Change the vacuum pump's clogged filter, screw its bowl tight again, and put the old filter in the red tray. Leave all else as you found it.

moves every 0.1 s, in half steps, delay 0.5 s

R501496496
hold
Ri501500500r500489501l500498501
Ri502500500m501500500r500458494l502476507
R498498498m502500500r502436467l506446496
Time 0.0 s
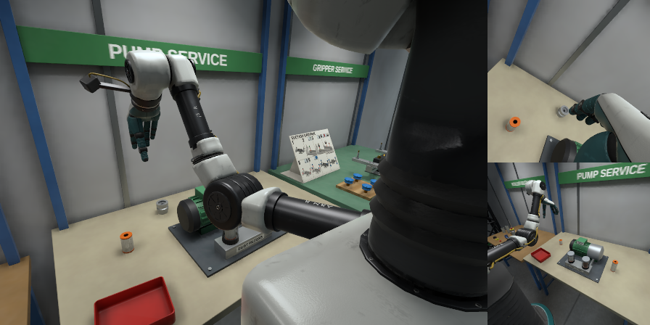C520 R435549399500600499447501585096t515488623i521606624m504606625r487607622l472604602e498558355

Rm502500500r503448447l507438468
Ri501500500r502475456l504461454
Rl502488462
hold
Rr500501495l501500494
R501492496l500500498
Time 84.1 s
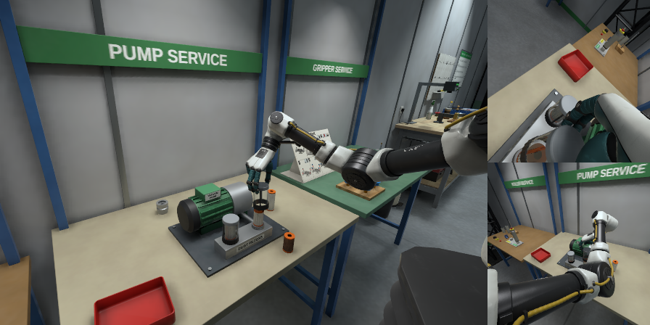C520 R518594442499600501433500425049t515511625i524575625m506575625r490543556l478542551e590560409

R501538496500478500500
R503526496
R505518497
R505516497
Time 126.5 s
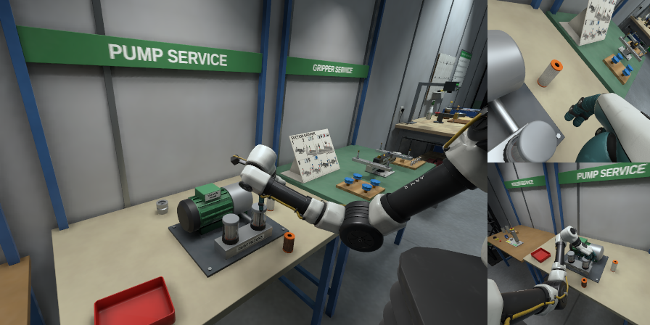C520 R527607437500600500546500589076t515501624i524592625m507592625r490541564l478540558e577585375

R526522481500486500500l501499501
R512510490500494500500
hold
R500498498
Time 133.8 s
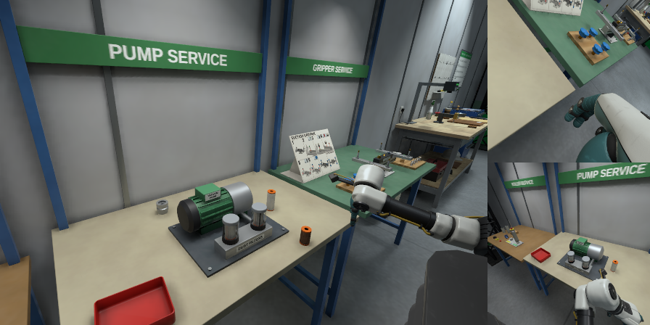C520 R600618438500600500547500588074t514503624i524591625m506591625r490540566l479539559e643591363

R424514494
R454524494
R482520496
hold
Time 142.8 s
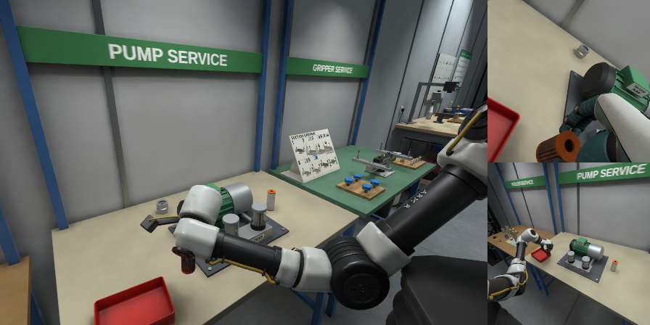C520 R465613376501600500454500589030t515523624i524567625m507568625r490542556l478542551e552581335

R489500492
Ri498487497m499487495r500501500
hold
hold
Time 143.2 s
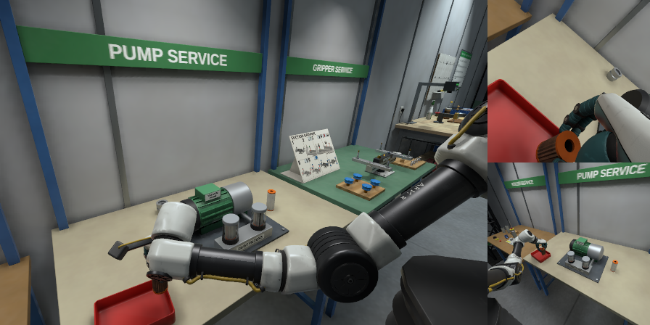C520 R449618365501600500436500577030t516523624i524567625m507568625r490542556l478542551e543572332

R502516498
R502538498
R504554499
R502552498
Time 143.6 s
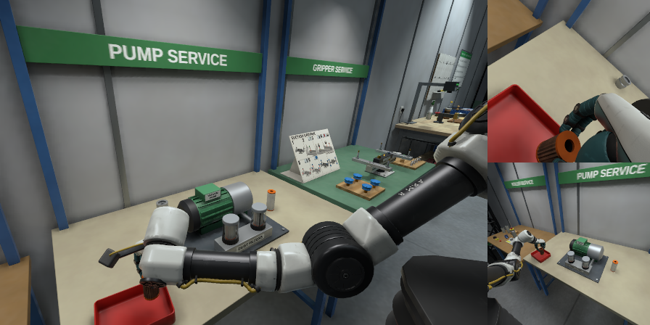C520 R447619364500600500434500575029t515523624i524567625m506568625r490542556l478542551e542571333

R502542498
R500526498
R500510498
hold
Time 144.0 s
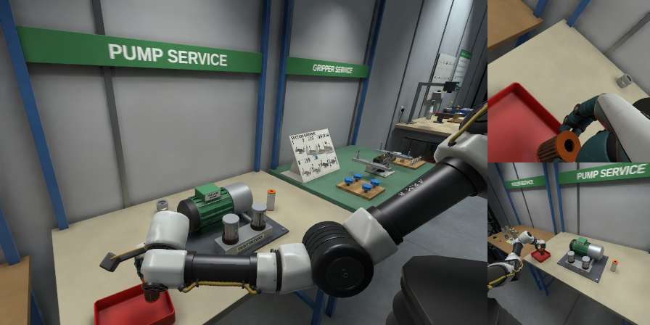C520 R447624364500600500434500575029t516523624i524567626m506568625r490543556l478542551e542571333

hold
hold
hold
R503500496t501513497i499494498m500494497
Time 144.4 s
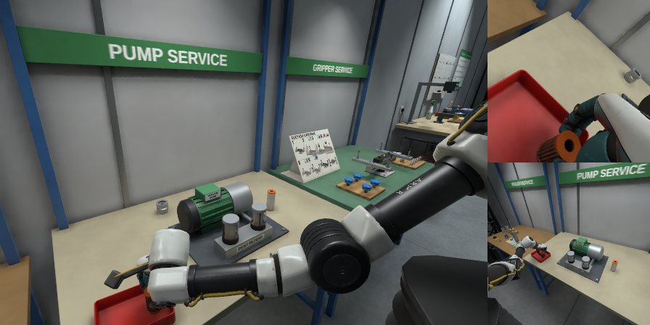C520 R447632364500600500434500575029t516523624i524567626m506568625r490543556l478542551e542571334

Rt500501500i500499500m500499500
Rt500498500i500502500m500502500
R502498498t500496500i500504500m500504500
R502496498t500491500i500512500m500511500r500499502l500499501
R502490498t500478500i499525499m500523500r500500504l500498504
R502474498t500482500i499520499m500519500r500499504l500499503
R503456496t500489500l501499506
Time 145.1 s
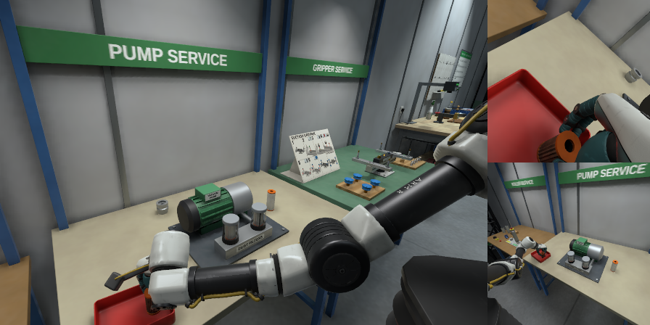C520 R447632364500600500434500575031t515522624i524568626m506569625r490543556l478542551e542571334

R507434495i500502500m501503500r500497504
R511420494r500498504
R524412495r500499505l500500502
R534410493r500500502
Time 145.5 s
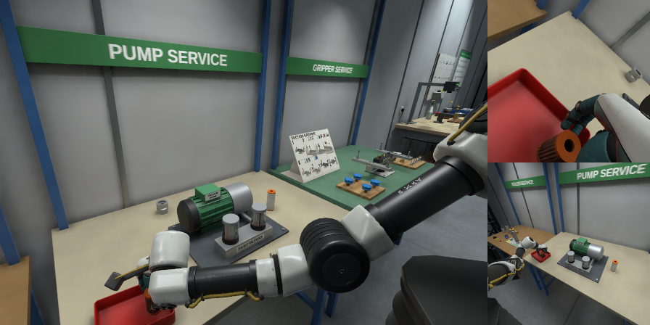C520 R447632364500600500434500575053t515513625i524580626m506580625r490542558l478541553e542571334

R544416493r500500502
R547424490
R540444492
R528462494
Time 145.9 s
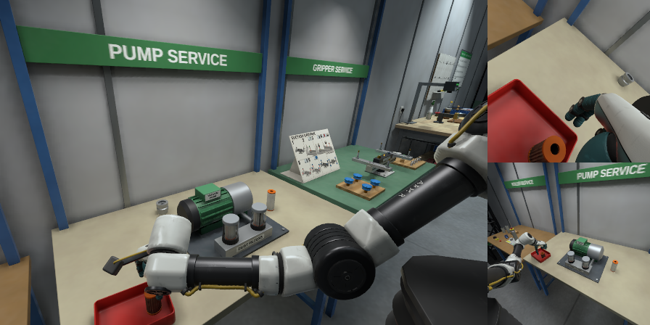C520 R448619363500600500434500575076t515501625i524592625m507592625r490540564l479539559e545573331

hold
R505492497
hold
hold
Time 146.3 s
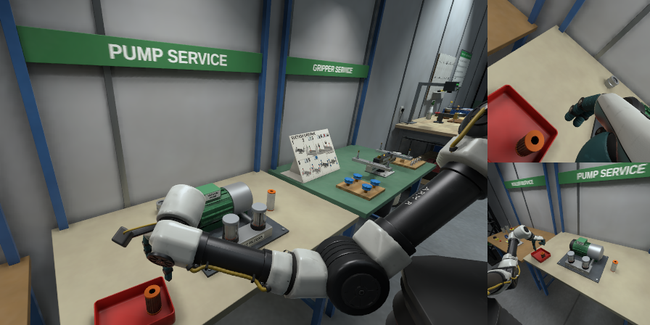C520 R455605362499600500434500575075t515501625i524592625m507592625r490540566l478540559e548576328

hold
hold
hold
hold
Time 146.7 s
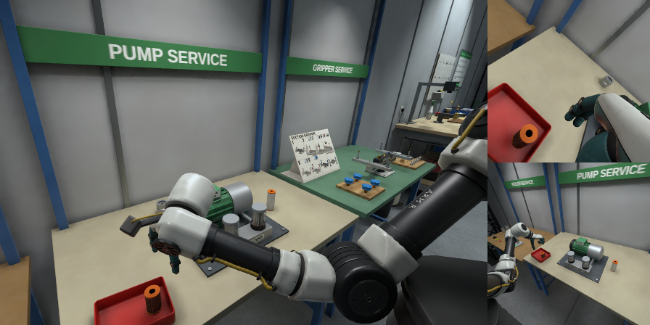C520 R459601362500600500434500575075t515501625i524592625m507592625r490540566l479540559e549577327

hold
hold
hold
hold
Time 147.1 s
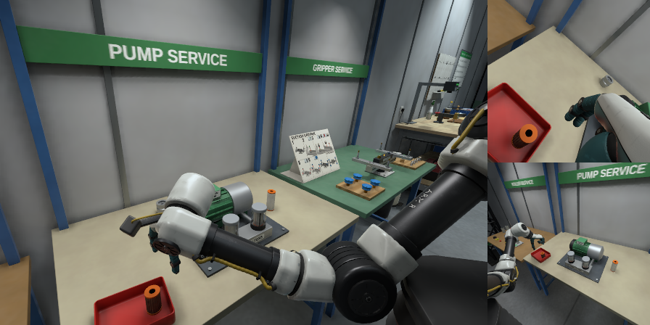C520 R459601362500600500434500575075t515501625i524592625m507592625r490540566l479540559e549577327

hold
hold
hold
hold
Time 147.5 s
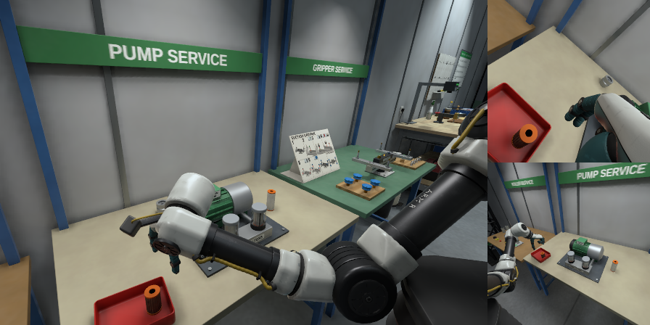C520 R459601362500600500434500575075t515501625i524592625m507592625r490540566l479540559e549577327

done
